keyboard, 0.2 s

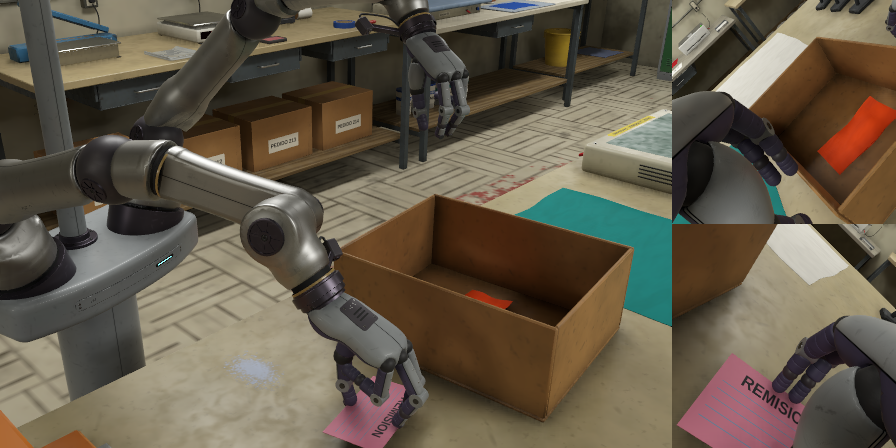R 49 570 716, 4 100 -3, 87 -5 -50, 54, tips 16 13 137, 25 84 138, 6 85 138, -11 27 72. L 162 351 1164, 2 100 -4, -55 5 83, 34, tips 17 -26 136, 25 -76 138, 5 -77 137, -11 -31 88. Camera 608, 0 42 91, 100 0 0

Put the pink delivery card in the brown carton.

R> a2 r26 w2 k1 l1 x15
